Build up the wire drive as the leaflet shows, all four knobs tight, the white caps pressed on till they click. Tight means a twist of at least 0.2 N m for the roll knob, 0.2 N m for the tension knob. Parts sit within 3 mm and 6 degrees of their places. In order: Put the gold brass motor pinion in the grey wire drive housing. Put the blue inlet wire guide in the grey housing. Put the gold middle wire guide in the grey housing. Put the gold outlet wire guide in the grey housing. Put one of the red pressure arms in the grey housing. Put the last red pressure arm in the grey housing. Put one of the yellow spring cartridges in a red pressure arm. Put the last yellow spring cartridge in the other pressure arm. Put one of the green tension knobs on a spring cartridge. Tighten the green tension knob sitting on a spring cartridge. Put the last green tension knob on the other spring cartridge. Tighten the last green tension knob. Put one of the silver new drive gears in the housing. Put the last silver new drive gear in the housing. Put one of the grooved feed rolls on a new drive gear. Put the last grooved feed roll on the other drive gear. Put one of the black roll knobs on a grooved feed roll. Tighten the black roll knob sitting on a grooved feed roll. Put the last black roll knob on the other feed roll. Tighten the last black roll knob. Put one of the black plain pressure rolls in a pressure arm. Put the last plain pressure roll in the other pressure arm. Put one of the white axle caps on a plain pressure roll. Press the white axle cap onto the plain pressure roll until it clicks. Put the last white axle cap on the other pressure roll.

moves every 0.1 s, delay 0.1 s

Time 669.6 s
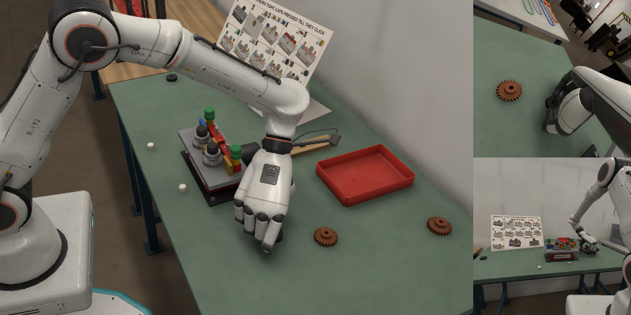C539 R521688412499600500468500405019t524539654i524596656m509562605r486557593l470556585e441572418

Ri500501500
Rt501505498i501495498m500500498r500500498l500500498
Rt502516495i502487495m500499495r500500496l500500496
Rt502521493i503481493r500500496l501501496
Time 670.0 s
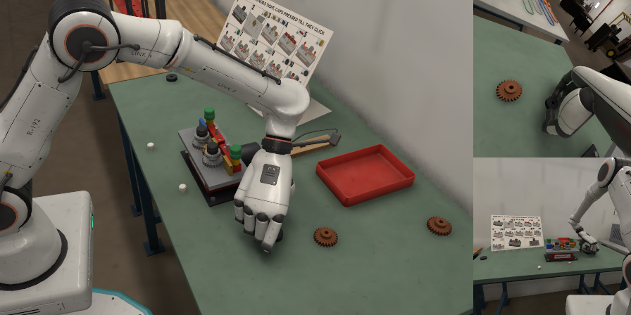C539 R521688413499600501468500405018t524539654i525593655m509562604r486557592l470556583e441572418

Rm500500495r500500496l501501496
Ri503483493m500500495r500501496l501501496
Rr500501496
Rm500500496r500501496l500501497
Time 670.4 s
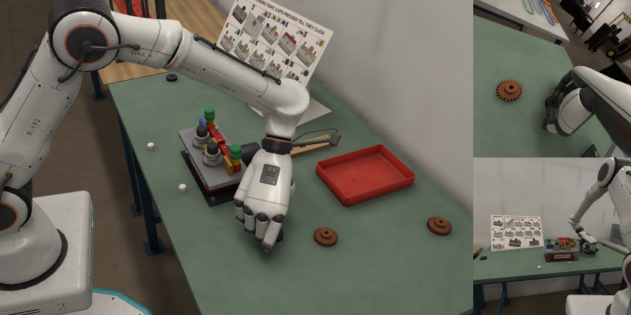C539 R521688413499600501468500405014t524541654i524592655m509562597r486558587l470557578e441572418

Ri503482492m500500496r500501496l500501497
hold
Rm500501496r500501496l500501497
hold
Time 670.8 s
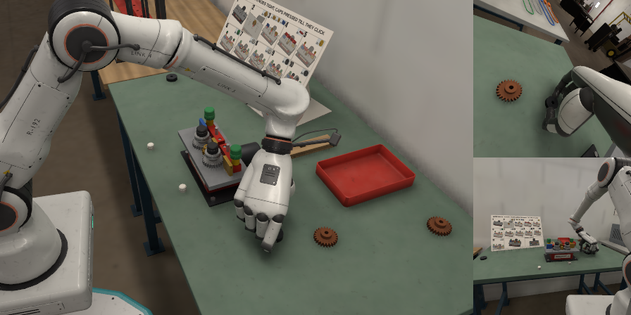C539 R521688413499600501468500405014t524541654i524592655m509562593r486559582l470558575e441572418

hold
Rm500501498r499502499l500501499
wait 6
R499498499
hold
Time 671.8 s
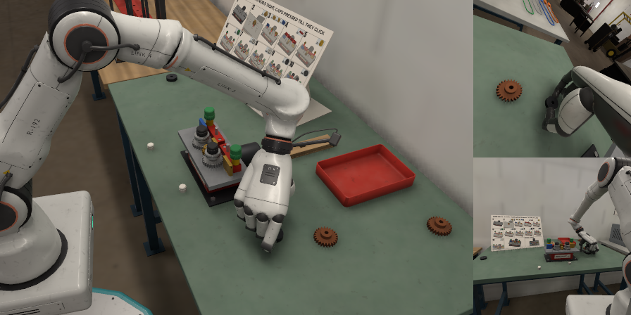C539 R521688413499600501468500405015t524541654i524592655m509564589r485561580l469560572e441572418

R500497500
R500496500
R499496500
R499496499
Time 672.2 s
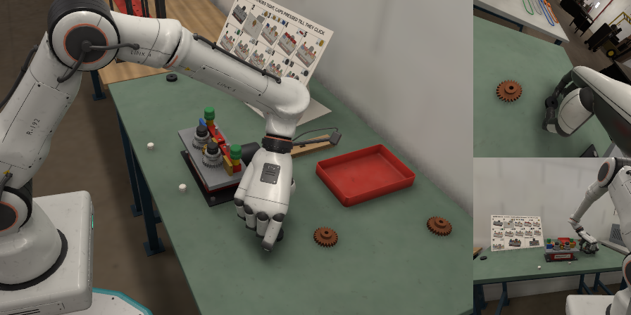C539 R521687413499600501468500405015t524541654i524592655m509564589r485561580l469560572e441572418

R499495499
R499495499
R499497500
hold
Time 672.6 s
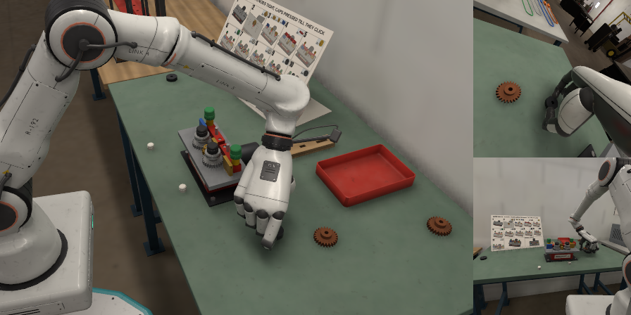C539 R521686412499600501468500405015t524541654i524592655m509564589r485561580l469560572e440571418

hold
Rt501519493i503482492r500501499
R500498499
R499492499
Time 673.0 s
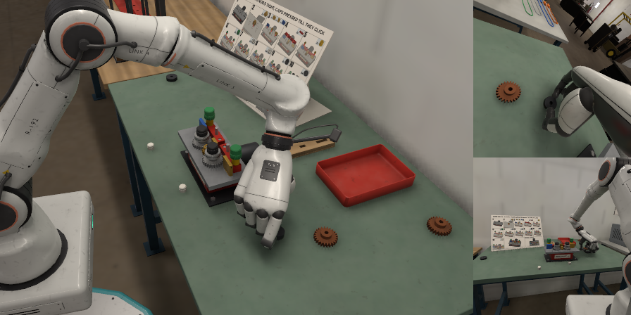C539 R521686413499600501468500405015t524541654i525591655m509564589r485561580l469560572e440571418

R499484500
R499474501
R499465501
R498461503
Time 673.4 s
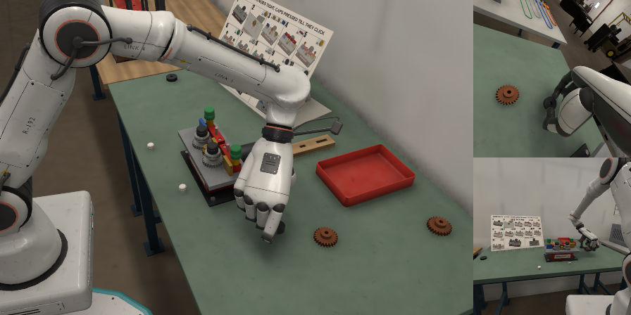C539 R521679413499600501468500405014t523542655i525591656m509564589r486561579l469560572e438570417

R497461507
R492467518
R488475528
R487480533
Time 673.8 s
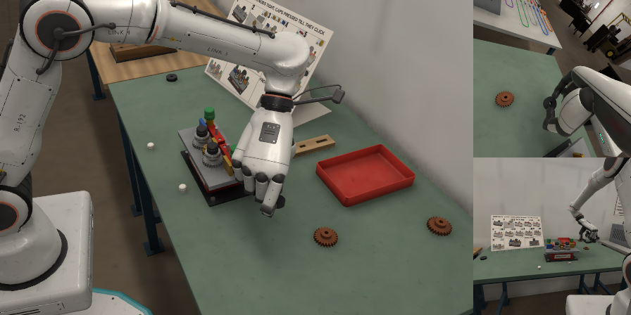C539 R519663417499600501468501405014t523542655i525591656m509564589r486561579l469560572e432566416

R487481534
R486482535
R485482536
R484482536
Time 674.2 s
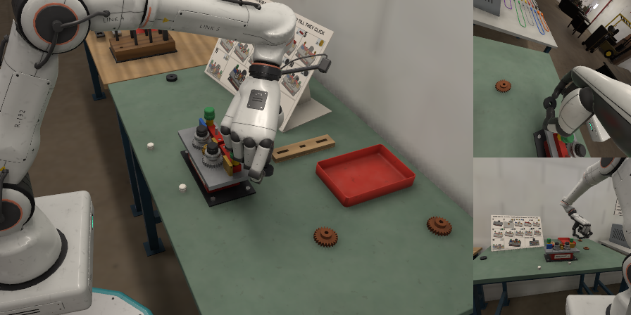C539 R514655432499600500468500405014t523542655i525591656m509564589r486561579l469560572e429566421

R484485534
R479494532
R475504530
R473509526
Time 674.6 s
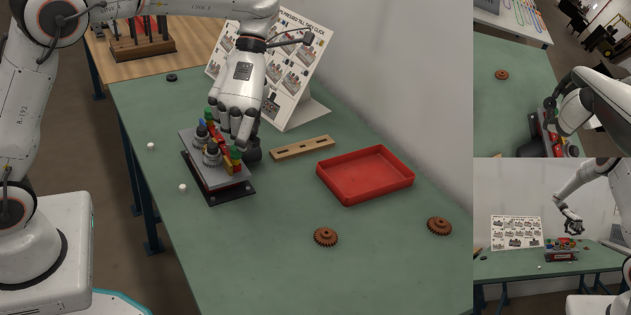C539 R507649447499600500468500405014t523542655i525591656m509564589r486561579l469560572e427566425

R475510521
R481508515
R488505509
R494501503
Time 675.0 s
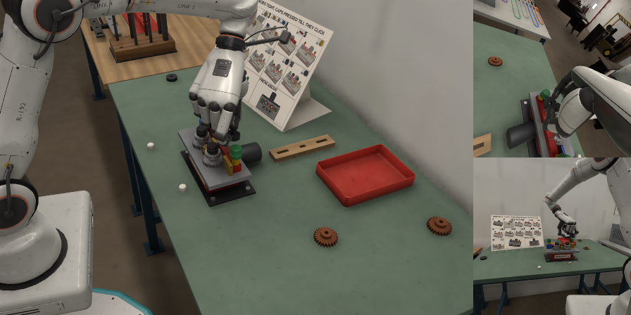C539 R496654458500600500468500405014t523542655i525591656m509564589r486561579l469560572e424565428

hold
hold
hold
R499501499502500499500t502516492i503485493
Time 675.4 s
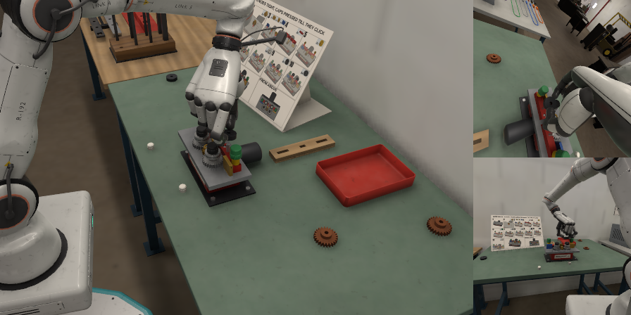C539 R495654459499600500468500405014t523542655i525591656m509564589r486561579l469560572e423565428

R498502500505500498500t502514494i503487495
R497501500506500496500t502512494i502489495
R497501499507500496500t501511495i501490496
R498503499506500496500t501510495
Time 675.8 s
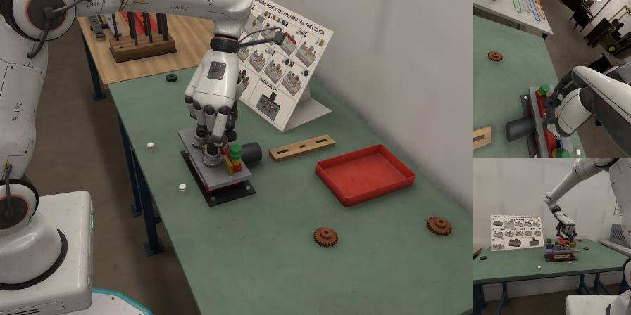C539 R495655459502600506468506405014t524542655i525591656m509564589r486561579l469560572e421563426

R499504499505500497500i502491497
R498505499504500498500t501509496
R498505498504500498500
R498503498503500498500i501492496
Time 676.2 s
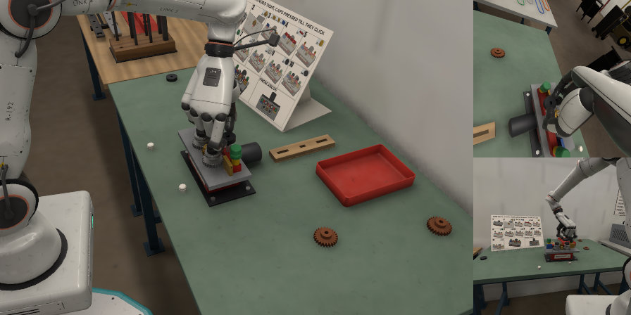C539 R495658460507599513469515406014t524542655i525591656m509564589r486561579l469560572e418561423

R499501499502500499500
R499500499
Rt500508497i501492497
hold
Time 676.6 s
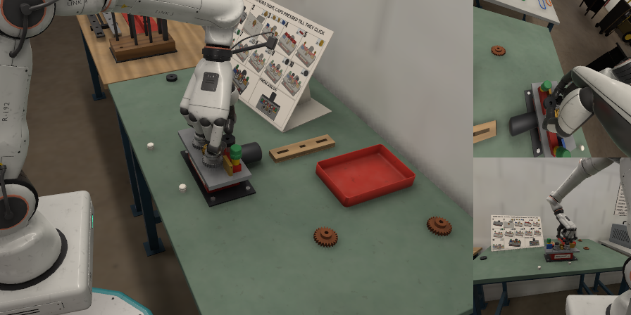C539 R494659460508598516469518407014t524541655i525591656m509564589r486561579l469560572e416560421

hold
R500500498
hold
R500501497
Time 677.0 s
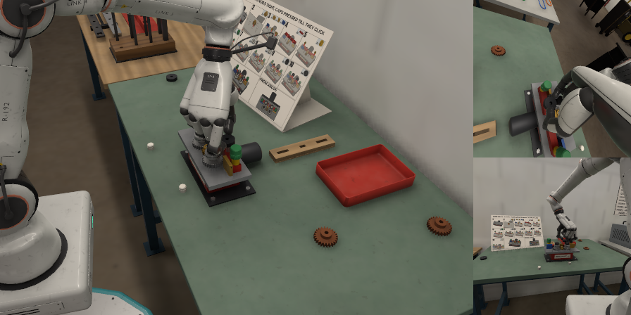C539 R494659460508598516469518407014t524541655i525591656m509564589r486561579l469560572e416560421

hold
hold
hold
R500499498
R500500498
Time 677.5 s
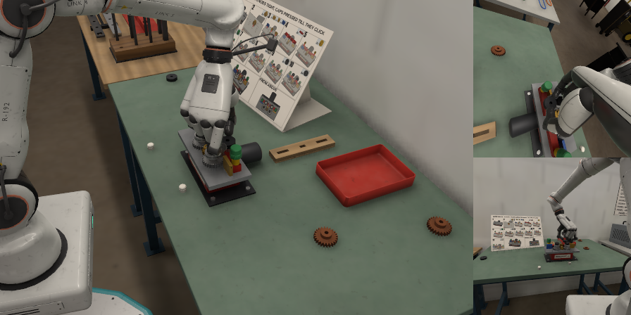C539 R495660459508598516469518407014t524541655i525591656m509564589r486561579l469560572e416560421

hold
R499501499500500499500
hold
R500501498
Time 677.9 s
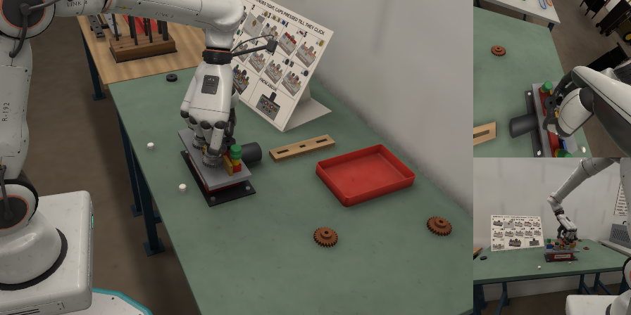C539 R495661459509598516469518407014t523541655i525591656m509564589r486561579l469560572e416560421

hold
R500501499
R500501499
R500501499
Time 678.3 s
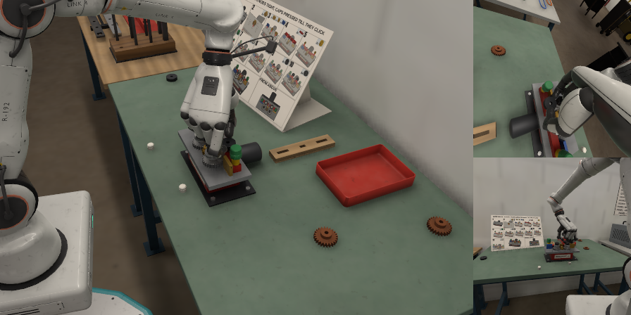C539 R495661459509598516469518407015t523541655i525591656m509564589r486561579l469560572e416560421

hold
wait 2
Rt501504498i501496498
Rt501500500i500499500
Rt500499500i500501500
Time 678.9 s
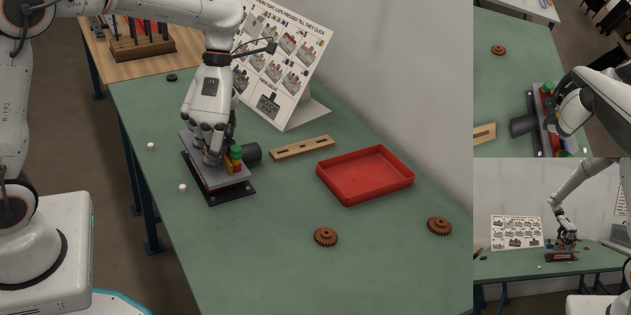C539 R495662459509598516469518407015t523541655i525591656m509564589r486561579l469560572e416561421

Rt500498500i500502500
Rt499497500i499503500
Rt499495500i499505500m500499504r500499502l500499502
Rt500496500i499505500m500498509r501495505l501496504
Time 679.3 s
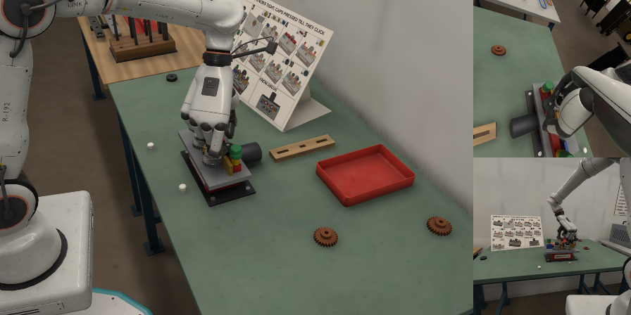C539 R495661459509598516469518407019t523539655i524594656m509564589r486561579l469560572e416561421

Rm500497511r500499507l501498505
Rm500499510r500499505l501498508
Rm500501507r499502506
Rm499501505r500501505l501499506
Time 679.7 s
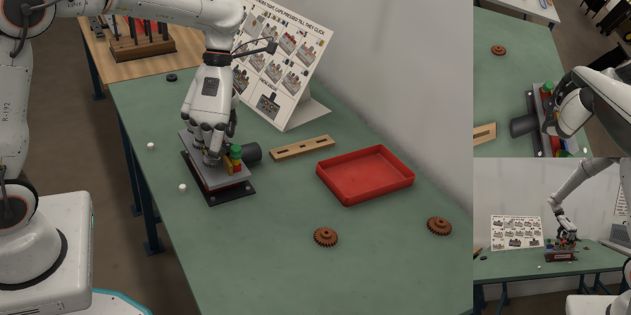C539 R495661459509598516469518407023t523535655i524598656m509561602r486558587l469556580e416561421

Rr500500503l501500503
Rr500499502
Rr500499502l500500501
Rr500499502
Rr500499502
hold
R500495499500500501500
